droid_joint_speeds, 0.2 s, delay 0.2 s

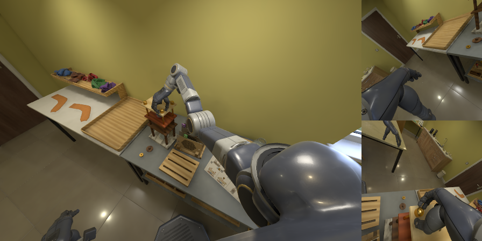R joints 7 73 2 28 36 -101 -85, 646 -172 386, 0 0 -100, 10 99 0, 31, tips 15 24 124, 24 70 125, 6 70 125, -10 40 66, -21 39 59. L joints 69 -40 -16 134 21 -62 -48, 296 295 255, 12 4 -99, -95 -28 -13, 96, tips 15 12 123, 21 -106 124, 4 -106 125, -13 -107 122, -28 -104 102. Torso joints 758. Base. Head -26 46. Camera 106 -36 860, 63 -30 -72, -44 -90 0

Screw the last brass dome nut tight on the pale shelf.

[0.00, -0.11, 0.03, 0.22, -0.01, 0.00, 0.18, 0.82, 0.000, 0.020, 0.000, 0.000, -0.046, 0.000, 0.000, -0.041, 0.000, 0.000, 0.000, 0.000, 0.000, 0.000, 0.000, 0.00, 0.00, 0.00, 0.00, 0.00, 0.00, 0.00, 0.00, 0.000, 0.000, 0.000, 0.000, 0.000, 0.000, 0.000, 0.000, 0.000, 0.000, 0.000, 0.000, 0.000, 0.000, 0.000, 0.000, 0.000, 0.000, 0.00, 0.00, 0.00]
